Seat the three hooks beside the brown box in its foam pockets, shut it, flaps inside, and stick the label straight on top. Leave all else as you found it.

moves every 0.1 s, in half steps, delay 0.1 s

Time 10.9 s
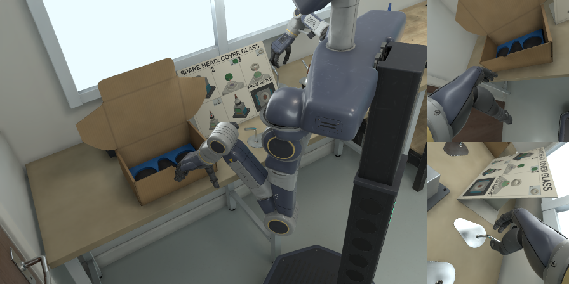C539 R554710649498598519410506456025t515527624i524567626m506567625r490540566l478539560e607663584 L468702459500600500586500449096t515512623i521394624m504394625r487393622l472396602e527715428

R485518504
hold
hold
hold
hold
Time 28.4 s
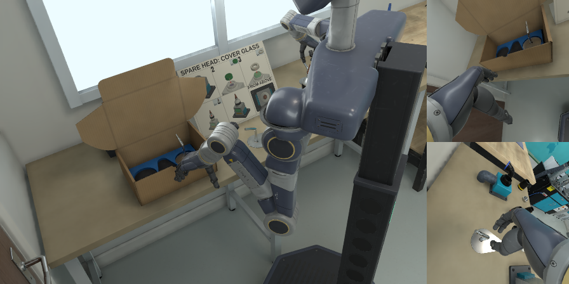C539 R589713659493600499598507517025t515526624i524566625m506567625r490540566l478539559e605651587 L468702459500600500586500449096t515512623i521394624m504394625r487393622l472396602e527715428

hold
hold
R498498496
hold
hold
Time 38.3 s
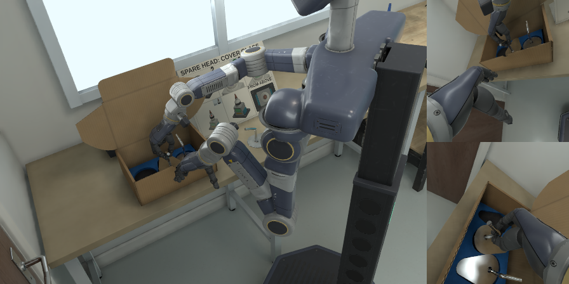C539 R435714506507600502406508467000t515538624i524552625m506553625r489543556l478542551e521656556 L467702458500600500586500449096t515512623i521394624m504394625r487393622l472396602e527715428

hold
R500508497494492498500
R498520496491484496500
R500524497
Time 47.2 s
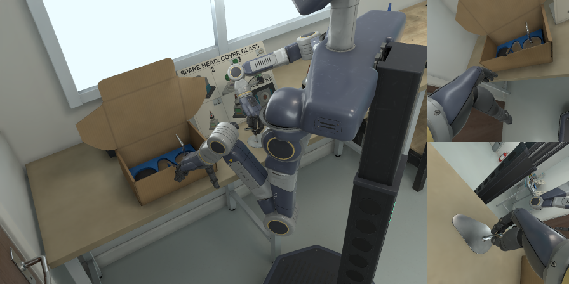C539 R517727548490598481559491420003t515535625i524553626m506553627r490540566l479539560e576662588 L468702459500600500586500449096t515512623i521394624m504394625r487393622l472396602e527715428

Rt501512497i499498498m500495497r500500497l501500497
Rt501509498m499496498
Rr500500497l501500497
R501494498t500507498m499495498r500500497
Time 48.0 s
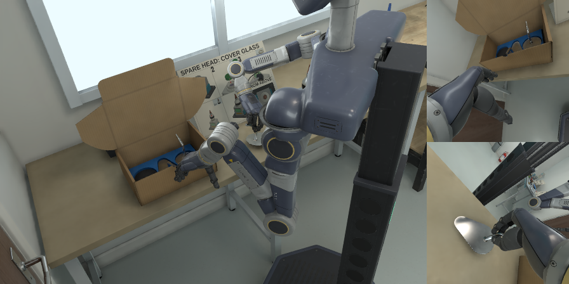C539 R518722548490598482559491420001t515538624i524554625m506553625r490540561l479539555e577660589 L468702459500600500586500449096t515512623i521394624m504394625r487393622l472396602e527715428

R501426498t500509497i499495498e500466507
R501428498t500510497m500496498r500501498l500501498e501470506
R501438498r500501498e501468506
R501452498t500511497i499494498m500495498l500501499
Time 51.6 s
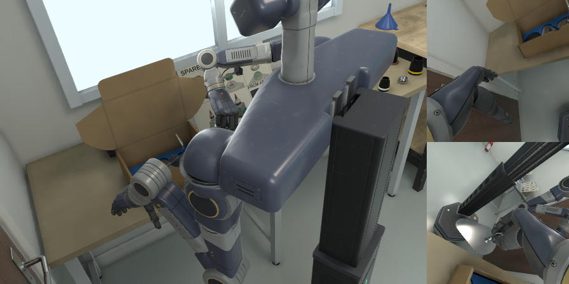C539 R489687493488598483548491413000t515539624i524555626m506552625r490542556l478541551e553635526 L428688410500600500579500439096t515512623i521394624m504394625r487393622l472396602e482701371

B500535491
B500526494
B500515496
hold
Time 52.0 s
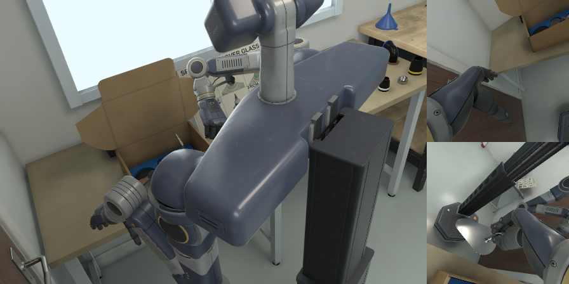C539 R483687483488598483546491412000t515539624i524555626m506552625r490542556l478541551e549635517 L420689402500600500578500437096t515512623i521394624m504394625r487393622l472396602e475701363

hold
hold
hold
hold
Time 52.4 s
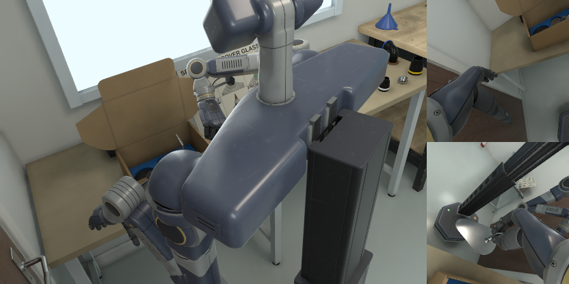C539 R483687483487598483546491412000t515539624i524555626m506552625r490542556l478541551e549635516 L420688403500600500578500437096t515512623i521394624m504394625r487393622l472396602e474701363

hold
hold
hold
hold
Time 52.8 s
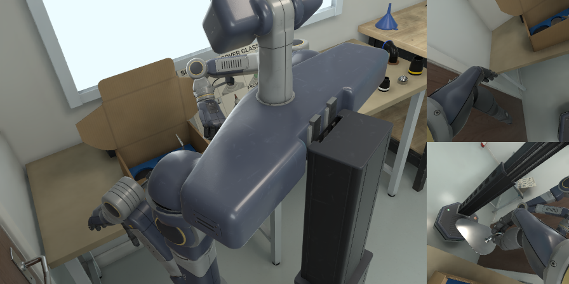C539 R483687483487598483546491412000t515539624i524555626m506552625r490542556l478541551e548635516 L420688402500600500578500437096t515512623i521394624m504394625r487393622l472396602e474701363

R490490502500508500500
R472484506500518500500
R451486513500530500500
R433490517500542500500e477496502
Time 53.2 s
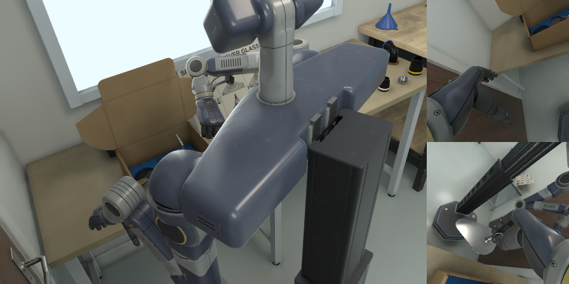C539 R480685484486598484540491409000t515539624i524555626m506552625r490542556l478541551e548635517 L420688402500600500578500437096t515512623i521394624m504394625r487393622l472396602e474701363

R421494522500550500500e472496501
R416494529500554500500e473502500
R414492532502556501500e473500500
R414492537502556501500e473494500
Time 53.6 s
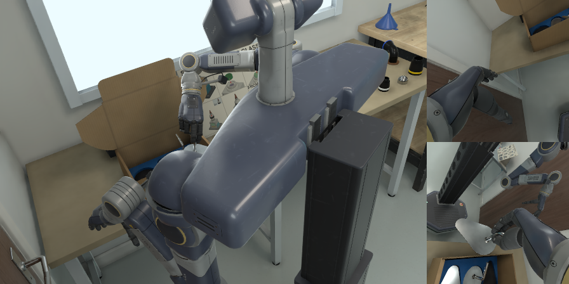C539 R463684490482598489506490401000t515539624i524555626m506552625r490542556l478541551e542635517 L420688402500600500578500437096t515512623i521394624m504394625r487393622l472396602e474701363

R413488543501556503500e469492500
R411486546501556503500e462492499
R410492548501556503500e459494497
R408502547502554501500e456496493
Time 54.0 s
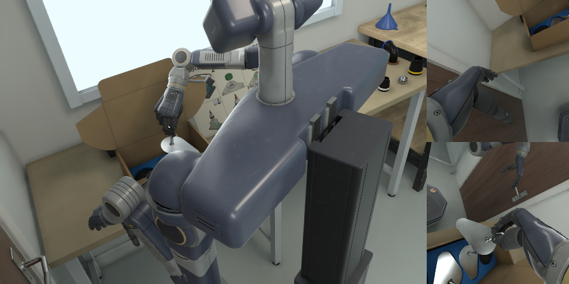C539 R443682500479598498464490407000t515539624i524555626m506552625r490542556l478541551e535633517 L420688402500600500578500437096t515512623i521394624m504394625r487393622l472396602e474701363

R411524537502552501500e448502491
R414548523502550501500e450514488
R423568510501542503500e452526484
R436582498501534503500e451532482
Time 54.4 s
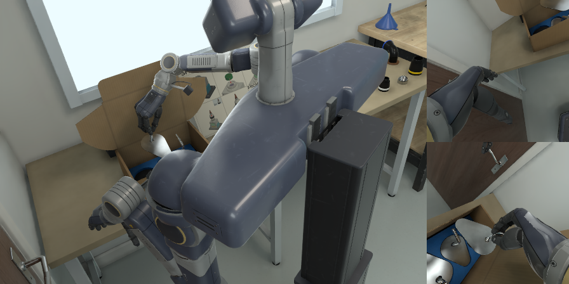C539 R423688509481598506431491428000t515539624i524555626m506552625r490542556l478541551e524634515 L420688402500600500578500437096t515512623i521394624m504394625r487393622l472396602e474701363

R448588491502528501500
R461586489502522501500
R476568490502514501500
R490548493
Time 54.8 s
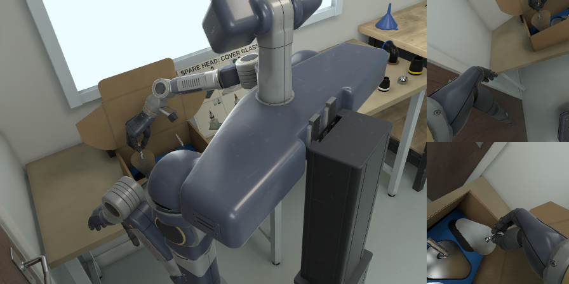C539 R411707508482598510417490445000t515539624i524555626m506552625r490542556l478541551e515642510 L420688402500600500578500437096t515512623i521394624m504394625r487393622l472396602e474701363

R499524497
hold
hold
R502498496
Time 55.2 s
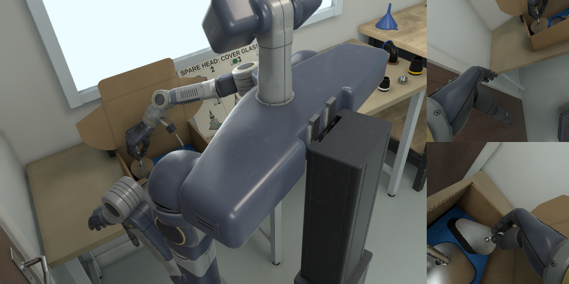C539 R409714508482598511416491447000t515539624i524555626m506552625r490542556l478541551e513646508 L420688402500600500578500437096t515512623i521394624m504394625r487393622l472396602e474701363

hold
hold
R505506496502496501500
R507514495502490501500
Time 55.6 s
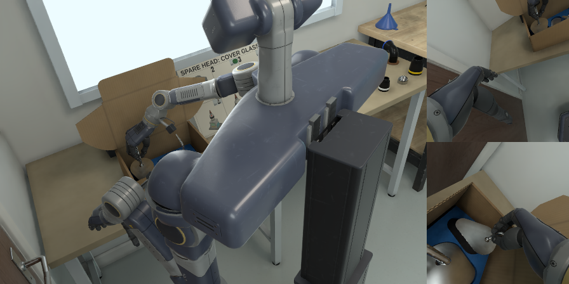C539 R409714508482598511416491447000t515539624i524555626m506552625r490542556l478541551e513646508 L420688402500600500578500437096t515512623i521394624m504394625r487393622l472396602e474701363

R506518496
R504516497
R505512491e495504497
R507506486e499498502
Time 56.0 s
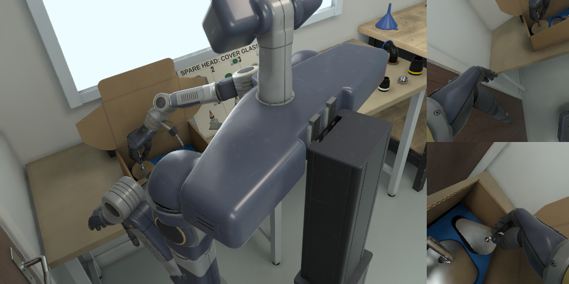C539 R410718507481598511418491443000t515539624i524555626m506552625r490542556l478541551e513650507 L420688402500600500578500437096t515512623i521394624m504394625r487393622l472396602e474701363

R511500483e504498505
R511500483e505502503
R504504493e499506497
R496512503e487512491
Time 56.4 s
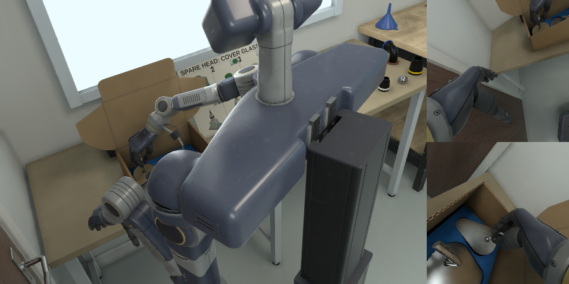C539 R411719504481598511418491443000t515539624i524555626m506552625r490542556l478541551e514649508 L420688402500600500578500437096t515512623i521394624m504394625r487393622l472396602e474701363

R493516505e480514487
R494514504e484512487
R504508502e494508495
R512502504t500510496i499495498m500495497r499501500e506504501
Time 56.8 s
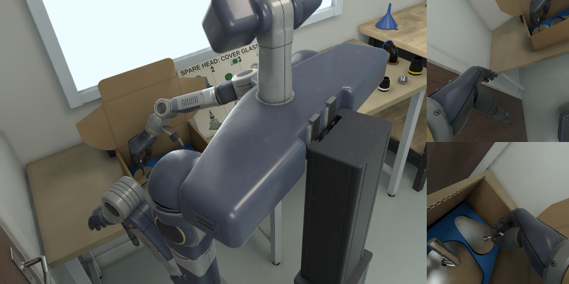C539 R410723506481598511418491443000t515539624i524554625m506552625r490542556l478541551e512652506 L420688402500600500578500437096t515512623i521394624m504394625r487393622l472396602e474701363

R512500504e504504502
R504504502e496506495
R497508501e487508491
R495510502t500508497i499496498m500496498e485508490
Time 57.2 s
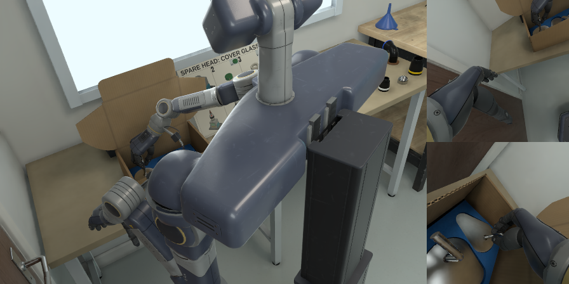C539 R411724507481598511418490443000t515539624i524554625m506552625r489543556l478541551e513652506 L420688402500600500578500437096t515512623i521394624m504394625r487393622l472396602e474701363

Rt500503499i500499499m500499499e488506494
R503500499500500500500t500499500i500501500m500501500
Rt500498500i500502500m500502500
R503498499t500496500i500503500m500503500
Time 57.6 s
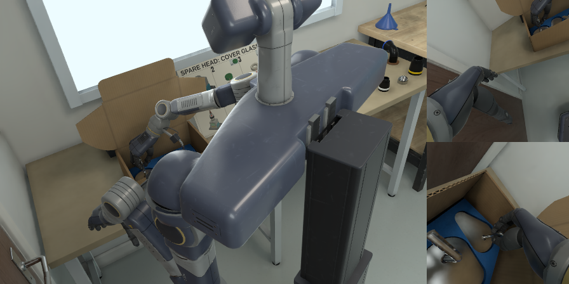C539 R410725507481598510418491443001t516538624i525555625m506553626r489543556l478541551e511653505 L420688402500600500578500437096t515512623i521394624m504394625r487393622l472396602e474701363

Rt500495500i500504500m500504499
Rt500490500i501511500m500514499r500498503l500500503
Ri500511500m500515499r500499503l500499503
Ri499507500m500511500r501498507l501498506
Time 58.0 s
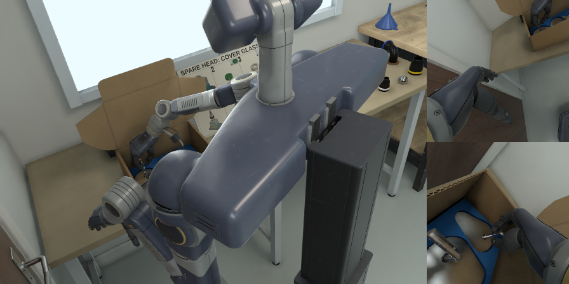C539 R410725508481598510418491443012t515533624i525561625m506559625r489543557l478541551e511653505 L420688402500600500578500437096t515512623i521394624m504394625r487393622l472396602e474701363

Ri498501500m500502500r500500504l501499504
Rm500498501r500500503l500500503
Rr500500502l500500502
Rr500500502
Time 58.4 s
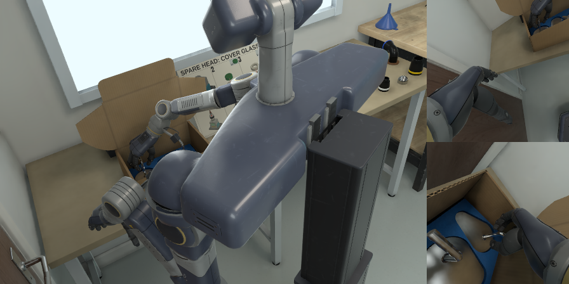C539 R410725508481598510418491443026t515527624i523567625m506568625r490541562l478540557e511653505 L420688402500600500578500437096t515512623i521394624m504394625r487393622l472396602e474701363

Rm500499500r500500502
Rr500500502l501500501
Rl501500501
Rr500499501
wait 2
R504496497
hold
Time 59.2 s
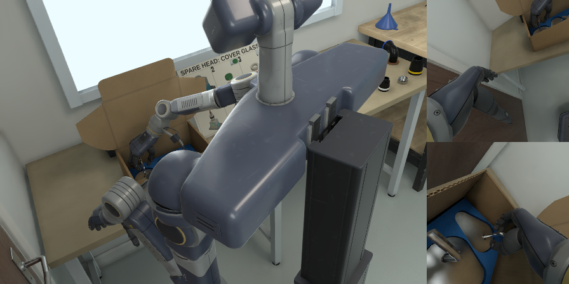C539 R410725508481598510418491443025t515527624i523567625m506567625r490540566l479539559e511653505 L420688402500600500578500437096t515512623i521394624m504394625r487393622l472396602e474701363

R501498498
hold
hold
Li501500500r500508501l500501501
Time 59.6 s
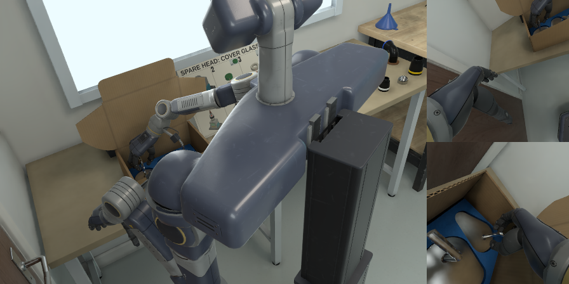C539 R410725508481598510418491443025t515527624i523567625m506567625r490540566l479539559e511653505 L420688402500600500578500437096t515512623i521394624m504394625r487393622l472396602e474701363

Li502500500m501500500r500538496l502520507
Lm502500500r502563471l505552499
Li502500500r502555450l507563472
Lr502529451l505543452
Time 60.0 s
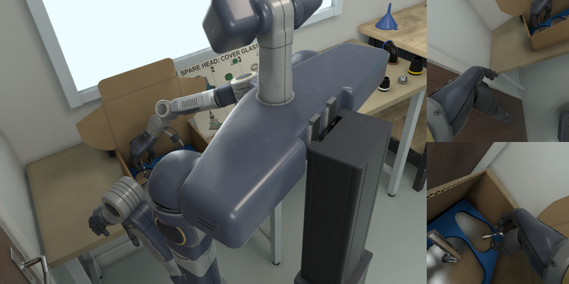C539 R410725507481598510418491443025t515527624i523567625m506567625r490540566l479539559e511653505 L420688402500600500578500437096t515512623i523394624m505394625r488445607l475432608e474701363

Lr501506472
Ll500500481
Lr501499497
R503486499t500499500i500501500m500501500 L499496502501500498500t500492501i500511501m500508500r500499498l501500498
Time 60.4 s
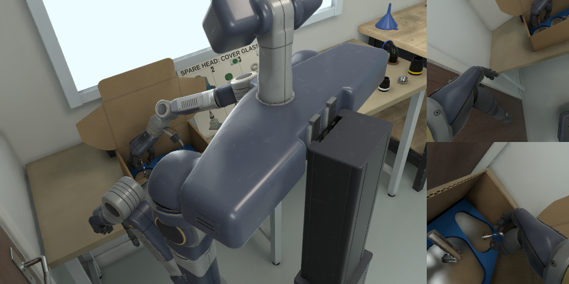C539 R410725507481598510418491443025t515527624i523567625m506567625r490540566l479539559e511653505 L420688402500600500578500437096t515512623i524395624m506394625r490460568l478461562e474701363

R503466499 L495488509502500496500t500488501i500515501m500512500
R503464499 L495486511502500496500t500488501i500514500m500512500r500500499
R501480498e504510497 Lt500488500i500511500m500512500
Re502532488 L502498501t500487500i500512500m500512500
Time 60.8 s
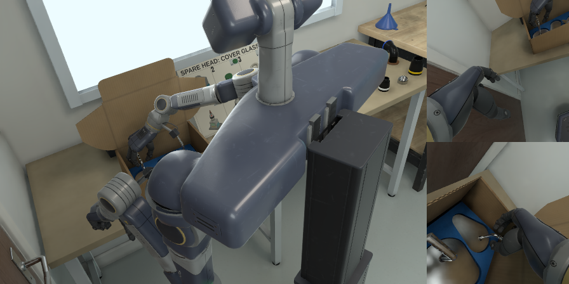C539 R410720508481598511418491443027t515526624i523568625m506568625r490540566l479539559e512651506 L419686404502600501578499437077t515500624i524410625m506406625r490460566l479461560e470701365

Re499538484 Lt500487500i500513500m500512500
Re500536482 Lt500488500i500512500m500512500
Re498536481 Lt500489500i500505500m500512500
Re496534478 Lt500490500i500505500m500510500
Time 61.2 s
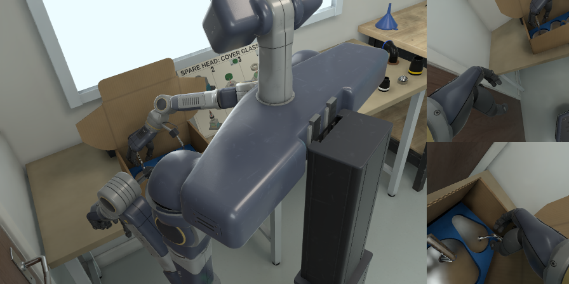C539 R410719507481598510418490443027t515526624i523568625m506568625r490540566l479539559e513658504 L419686404502600501578499437047t515485624i524425625m506421625r490460566l479461560e469701366

Re494532477 Lt500498500i500504500m500505500
Re492530476 Lt500498500m500503500
Re490530475 Lt500498500m500502500l500500499
Re489528474 Lt501490498i499504499m500505498r500500498l500500498
